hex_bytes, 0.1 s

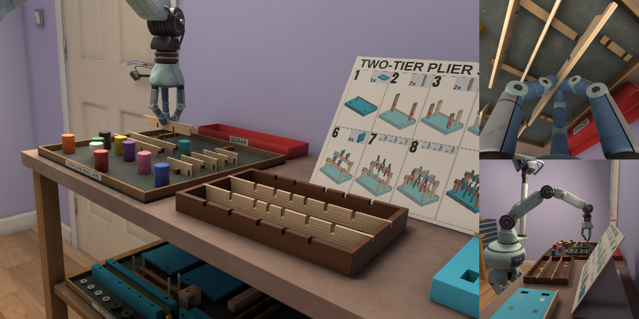R -187 203 1137, 0 100 0, 67 0 74, 0, tips 0 -11 146, 5 5 145, -5 4 145. Base. Camera 280, 1 26 97, 100 -4 0

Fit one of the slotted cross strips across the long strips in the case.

71F7BF7C17FC8007A2DB3800800800800800800800800800800800800
